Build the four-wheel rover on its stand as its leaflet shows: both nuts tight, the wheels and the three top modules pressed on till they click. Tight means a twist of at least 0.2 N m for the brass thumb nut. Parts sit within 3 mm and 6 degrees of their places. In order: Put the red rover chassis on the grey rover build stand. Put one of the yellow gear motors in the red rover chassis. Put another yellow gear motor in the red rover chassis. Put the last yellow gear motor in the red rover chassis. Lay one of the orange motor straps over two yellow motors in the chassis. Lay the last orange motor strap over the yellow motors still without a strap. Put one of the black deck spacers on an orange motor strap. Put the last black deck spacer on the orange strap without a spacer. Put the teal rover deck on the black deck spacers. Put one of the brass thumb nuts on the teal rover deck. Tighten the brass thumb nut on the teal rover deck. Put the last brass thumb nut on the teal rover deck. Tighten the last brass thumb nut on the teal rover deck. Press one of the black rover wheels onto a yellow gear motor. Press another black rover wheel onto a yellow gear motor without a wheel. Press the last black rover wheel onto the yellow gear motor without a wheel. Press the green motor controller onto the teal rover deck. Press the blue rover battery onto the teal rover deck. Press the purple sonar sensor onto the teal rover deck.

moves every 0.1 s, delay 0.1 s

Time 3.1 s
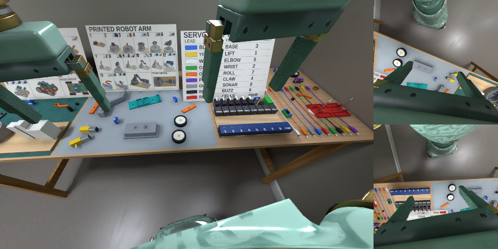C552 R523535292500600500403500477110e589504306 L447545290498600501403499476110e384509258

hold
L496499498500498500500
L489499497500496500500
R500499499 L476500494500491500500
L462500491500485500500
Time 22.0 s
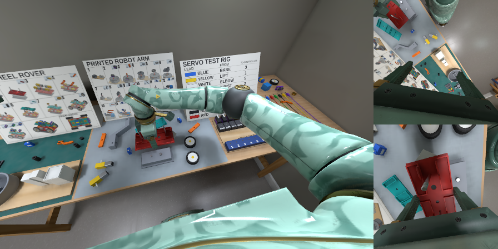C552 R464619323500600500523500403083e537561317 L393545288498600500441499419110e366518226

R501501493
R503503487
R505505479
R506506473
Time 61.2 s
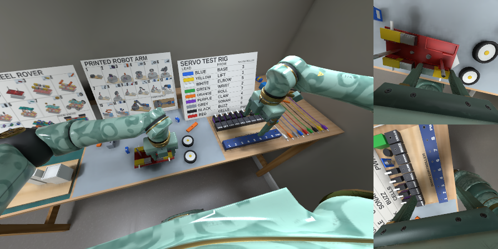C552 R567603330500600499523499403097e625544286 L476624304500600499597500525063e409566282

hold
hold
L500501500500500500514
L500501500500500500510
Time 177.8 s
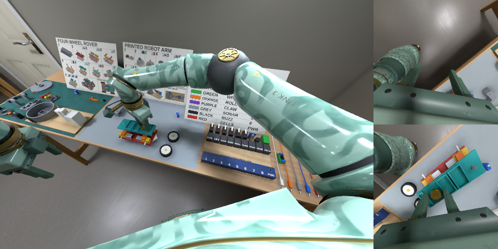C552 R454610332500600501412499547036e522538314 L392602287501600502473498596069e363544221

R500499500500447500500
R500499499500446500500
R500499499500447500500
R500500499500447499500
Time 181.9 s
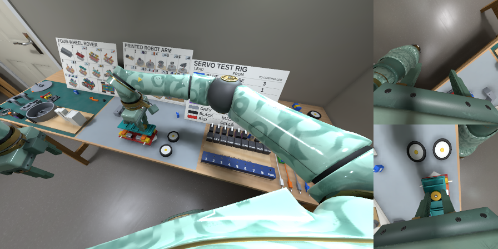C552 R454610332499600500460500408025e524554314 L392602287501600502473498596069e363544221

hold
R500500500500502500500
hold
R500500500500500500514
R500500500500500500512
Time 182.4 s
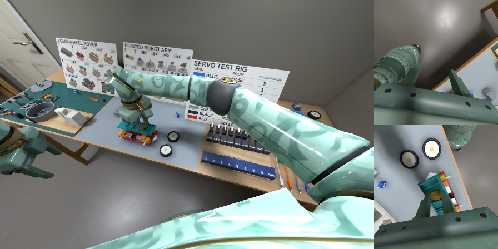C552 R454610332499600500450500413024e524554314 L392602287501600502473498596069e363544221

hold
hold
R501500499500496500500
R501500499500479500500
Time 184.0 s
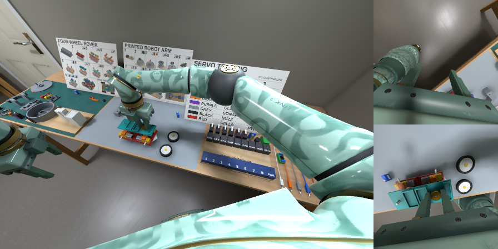C552 R453610331500600499597500478025e524547315 L392602287501600502473498596069e363544221

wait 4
R501499499
hold
hold
R501499499500521500500
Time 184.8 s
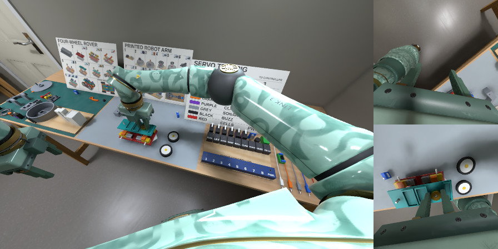C552 R453610331500600499598500478025e524547315 L392602287501600502473498596069e363544221

R501499499500541500500
R501499500500550500500
R501499500500550500500
R501499500500551500500
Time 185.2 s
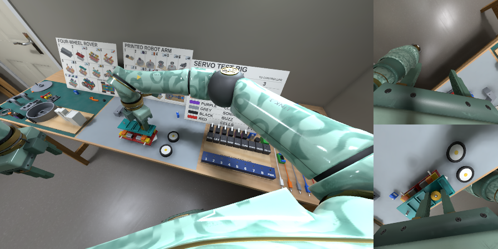C552 R453610331500600499564500423026e524549315 L392602287501600502473498596069e363544221

R500499499500551500500
R500499499500550500500
R500499500500550500500e500511498
R500499501500551500500
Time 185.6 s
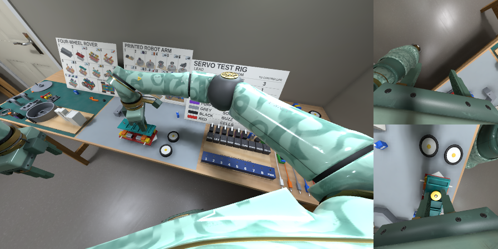C552 R454610332499600500496500400025e524552314 L392602287501600502473498596069e363544221

R500500500500547500500
R500500501500531500500
hold
R500500501501502500500
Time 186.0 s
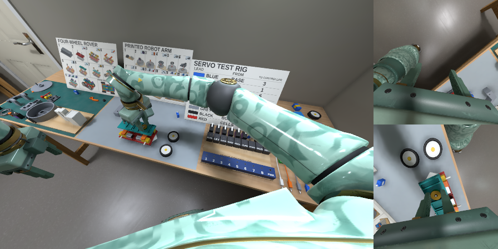C552 R454610332499600499453499412024e524555314 L392602287501600502473498596069e363544221

hold
hold
R500500500500500500514
R501500500500500500513
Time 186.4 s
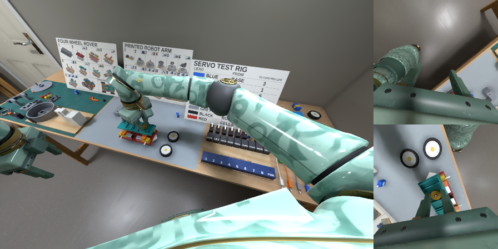C552 R454610332499600500453500412038e524555314 L392602287501600502473498596069e363544221

hold
hold
hold
hold
R500489499
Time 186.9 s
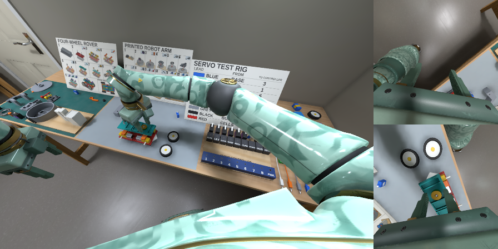C552 R454610332499600500453500412037e524555314 L392602287501600502473498596069e363544221

R500480499
R500481500
R501488499
R501494499
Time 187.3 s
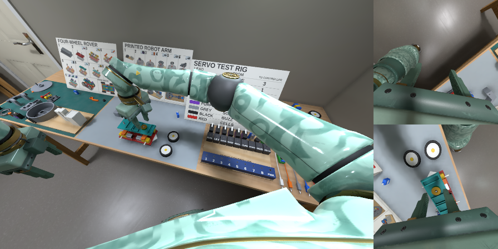C552 R454603332499600500453500412037e524551315 L392602287501600502473498596069e363544221

hold
R500499500
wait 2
B503499499
B507497496
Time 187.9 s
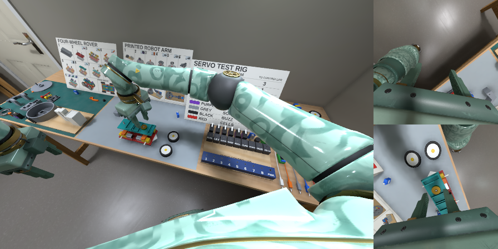C552 R454603332499600500453500412037e525550315 L392602287501600502473498596069e363544221

B512495493
B516493491
B520492489
B523491487
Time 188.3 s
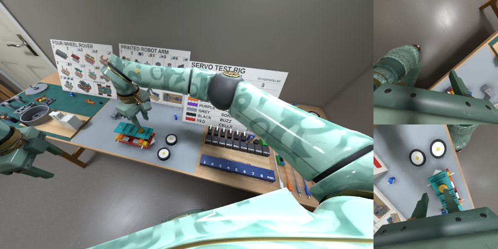C552 R454603332499600500453500412037e525550316 L392602287501600502473498596069e363544223

B524490486
B525489486
B524490486
B523491487
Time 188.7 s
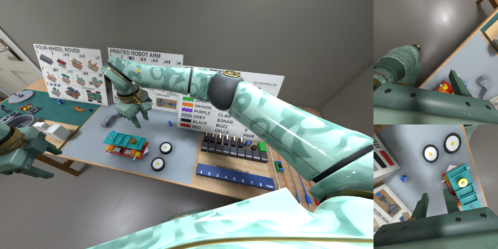C552 R454603332499600500453500412037e525550316 L392602287501600502473498596069e363544223

B520492488
B517493491
B512495493
B507497496
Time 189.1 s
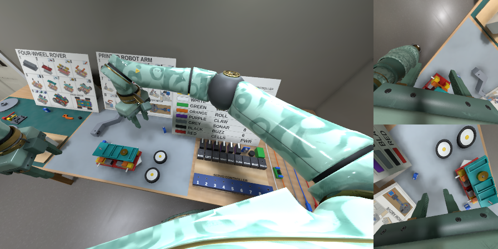C552 R454603332499600500453499412037e525550315 L392602287501600502473499596069e363544221

hold
hold
hold
hold
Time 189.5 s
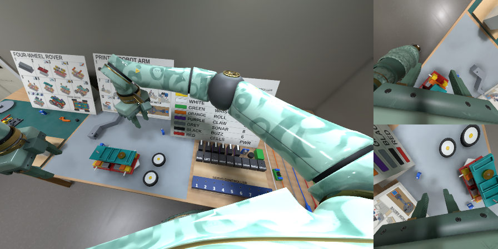C552 R454603332499600500453500412037e524550315 L392602287501600502473498596069e363544221

R501491500
R503480500
R512464504500499501500
R523453508501498501500
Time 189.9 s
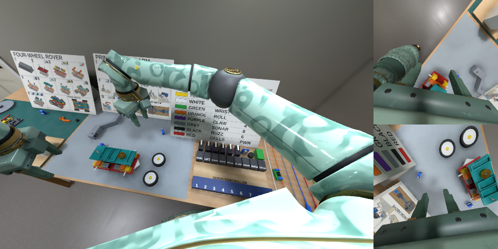C552 R455597332499600500453500412037e527545316 L392602287501600502473498596069e363544221

R536448512501498502500
R544448514501497502495
R547451515501497502500
R549455517500497502500
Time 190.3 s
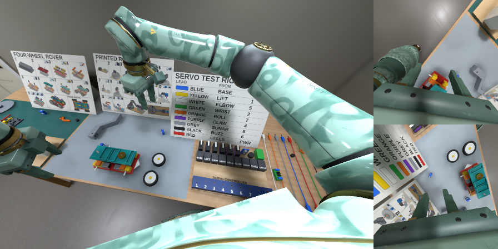C552 R470576337496600502456500410032e544533322 L392602287501600502473498596069e363544221

R552465519500497503500
R556476520501496503500
R559487520501496503500
R560495520501496503500
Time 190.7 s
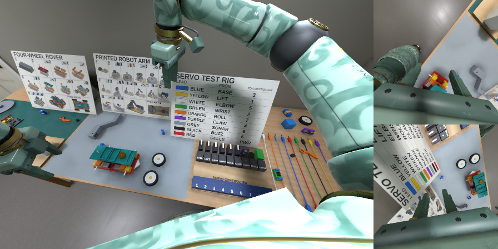C552 R492563345491599503461500408032e566528322 L392602287501600502473498596069e363544221

R561499520501496503500
R562499520501496503500
R561499520501496503500
R559500520501496503500
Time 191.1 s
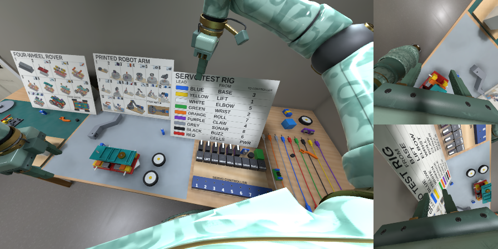C552 R518562354485599504467499406032e588530317 L392602287501600502473498596069e363544221

R559501520501496502500
R559500519501496503500
R558500520501496503500
R558502521501496503500
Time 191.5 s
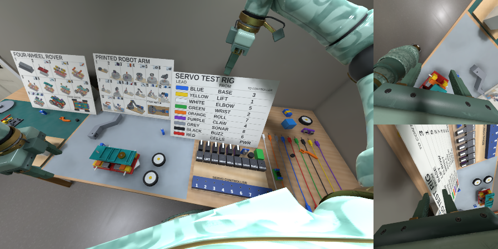C552 R543562363480598505473499404032e603531309 L392602287501600502473498596069e363544221

R559507520501496503500
R559514519502497503500
R555527518501497503500
R549539517501497502500
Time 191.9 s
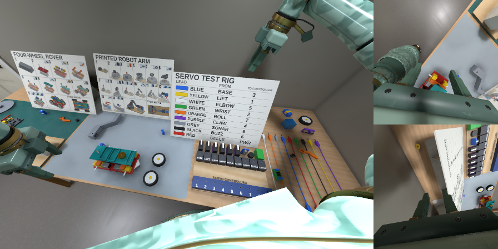C552 R567566371474596505478499402032e610534304 L392602287501600502473498596069e363544221

R543548515501497502500
R538552512501497502500
R527556508
R515560505
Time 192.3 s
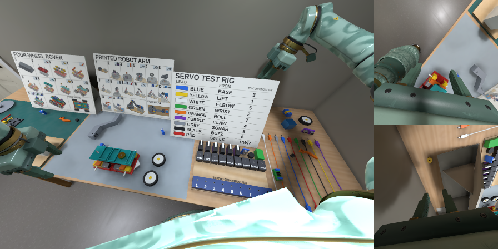C552 R585587377470595504483499401032e611542303 L392602287501600502473498596069e363544221

R505563502
R500562501
R499557500
R499550499
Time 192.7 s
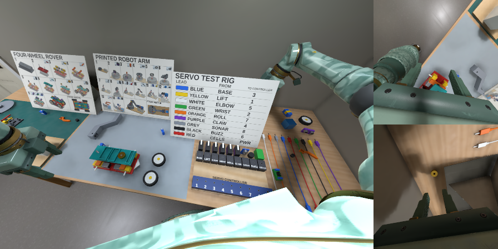C552 R588613378471595504483499401032e608552304 L392602287501600502473498596069e363544221

R498535499
R498520499
R499508500
hold
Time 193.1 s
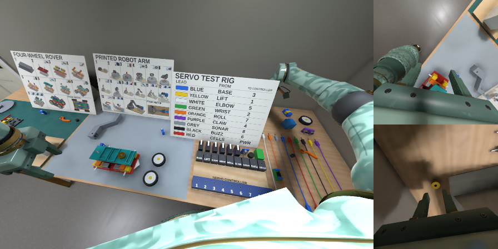C552 R588626378471595504483499401032e606557304 L392602287501600502473498596069e363544221

hold
hold
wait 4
R499503500
R499507499500500501500
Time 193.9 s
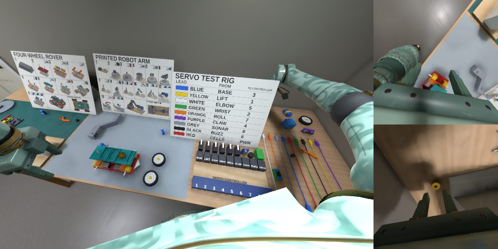C552 R588626378471596504483499401032e606557304 L392602287501600502473498596069e363544221

R499513499
R501517500
R501513500
R500507500
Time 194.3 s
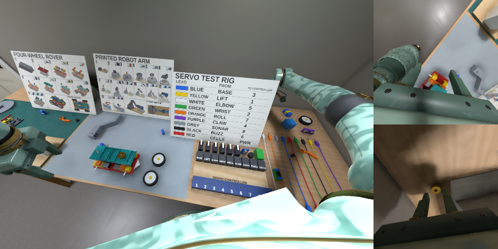C552 R587632378470595504483499401032e604560305 L392602287501600502473498596069e363544221

R500503499
hold
hold
R501499500500500500484
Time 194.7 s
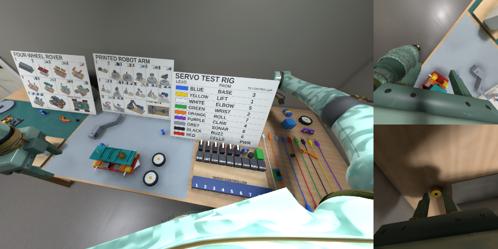C552 R587633378470595504483499401032e604561305 L392602287501600502473498596069e363544221

hold
hold
hold
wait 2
R500491500
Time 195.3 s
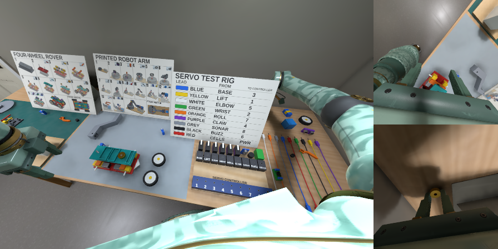C552 R588633378470595504483499401024e603561305 L392602287501600502473498596069e363544221

R501479500
R501462499
R500448499
R501439500
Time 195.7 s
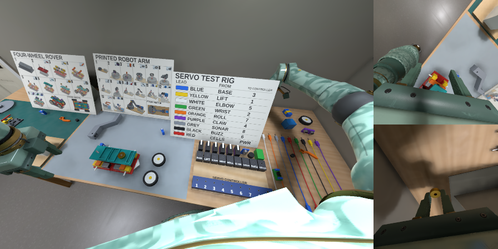C552 R588619378470595505483500401024e608554303 L392602287501600502473498596069e363544221

R501437501
R501436500
R500435498
R500435496
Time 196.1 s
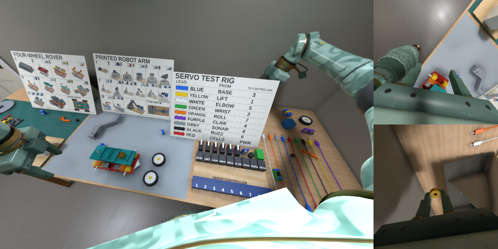C552 R588592378470595505483499401024e611543303 L392602287501600502473498596069e363544221

R500436493
R504439482
R508444469
R512459454
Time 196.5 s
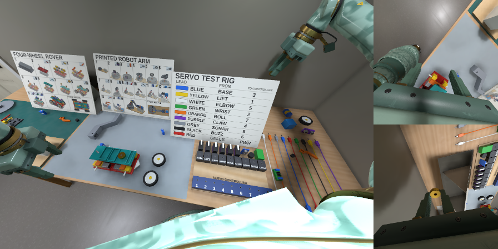C552 R590566371470595505483500402024e616533298 L392602287501600502473499596069e363544221

R514476442
R515489436
R515496435
R514504438
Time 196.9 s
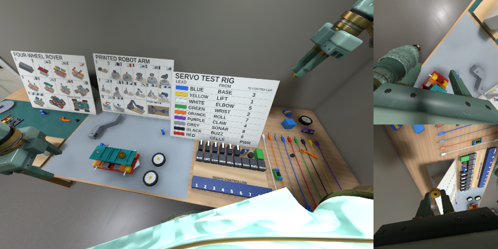C552 R596560346470595506483500402024e630535277 L392602287501600502473498596069e363544221

R513513444499499500500
R510529459
R506544475
R502555489e505510477
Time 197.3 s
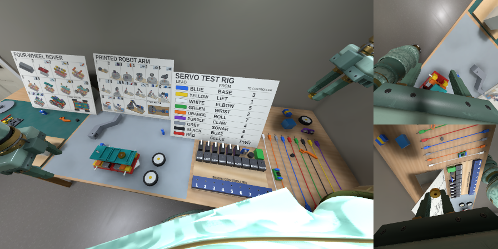C552 R600572328470595505483500401024e636539258 L392602287501600502473498596069e363544221

R500560496e502510486 Le500502499
R499556499
R499548499
R499534498
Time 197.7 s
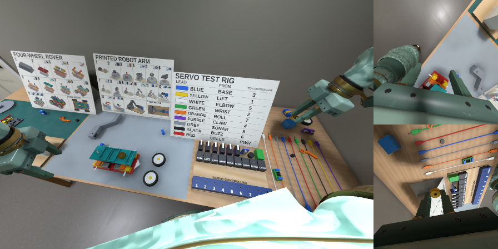C552 R600595327470595504484499401024e636542255 L392602287501600502473498596069e363545221

R500519499
R500508500
hold
hold
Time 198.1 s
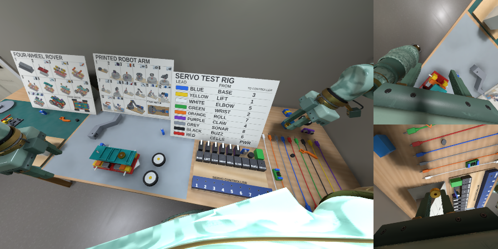C552 R600601327470595504483499401024e636542254 L392602287501600502473498596069e363545221

hold
B500501499
B500503498
B500507496
B500512494
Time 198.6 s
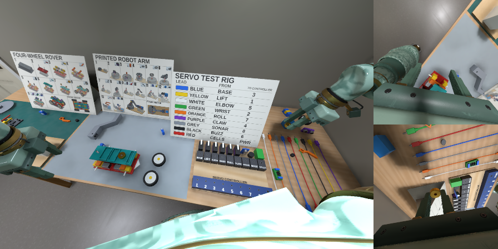C552 R600601327470595504483499401024e636542254 L392602287501600502473498596069e363545221

R499499499 B500516492
B501519490
B501523487
B500527485
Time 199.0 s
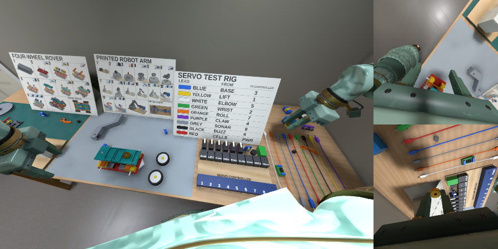C552 R600601327470595504483499401024e636542254 L392602287501600502473498596069e363545221

B500531483
B501535482
B501538480
B501541478
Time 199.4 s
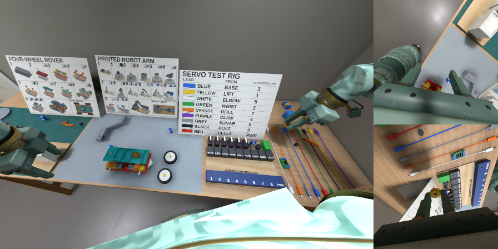C552 R600601327470595504483499401024e636542254 L392602287501600502473498596069e363545221

B501544476
B501547474
B502550473
B502553472
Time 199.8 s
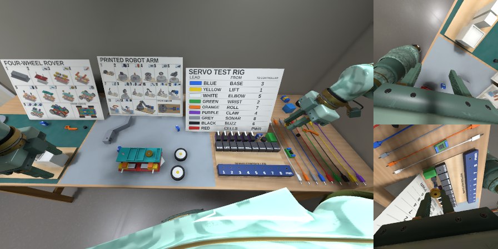C552 R600601327470595505483499401024e636542255 L392602287501600502473498596069e363545221

B502555471
B502556469
B502558468
B502560468
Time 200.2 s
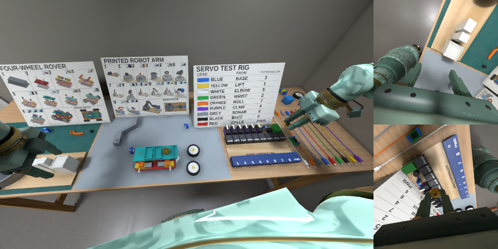C552 R600601327470595504483499401024e636542254 L392602287501600502473498596069e363545221

B502562467
B502562466
B502563466
B502564466
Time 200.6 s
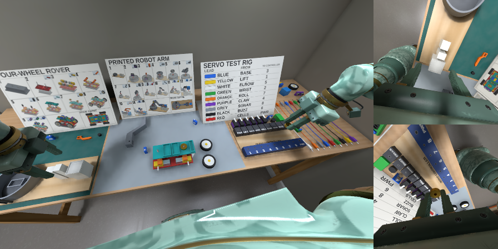C552 R600601327470595505483500401024e636542254 L392602287501600502473498596069e363545221

B502565465
B502564465
B502564466
B503563466
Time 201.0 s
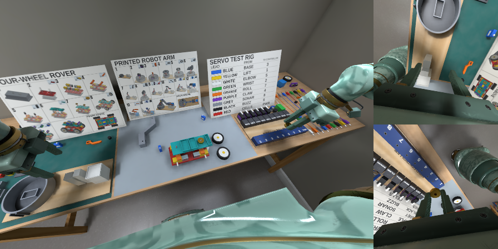C552 R600601327470595505483500401024e636542254 L392602287501600502473498596069e363545221

B503562466
B502562467
B502561467
B502559468
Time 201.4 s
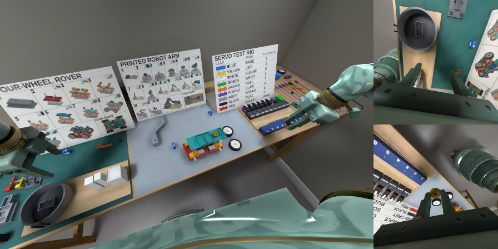C552 R600600327470595505483499401024e636542255 L392602287501600502473498596069e363545221

B502557469
B502555470
B501553472
B501551473
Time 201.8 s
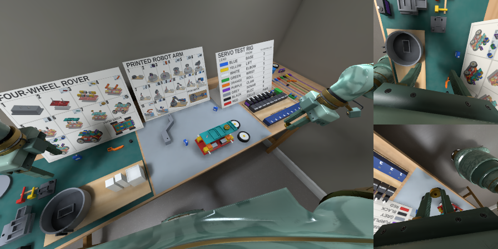C552 R600601327470595504483499401024e636542254 L392602287501600502473498596069e363545221

B501548474
B501545475
B501542477
B501539479
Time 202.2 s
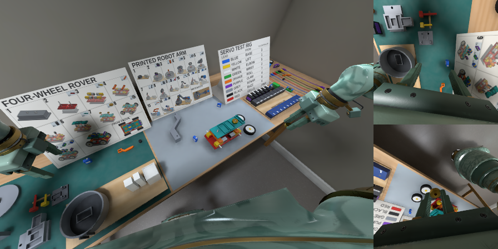C552 R600601327470595504483499401024e636542254 L392602287501600502473498596069e363545221

B501536481
B501533483
B501529485
B500525486
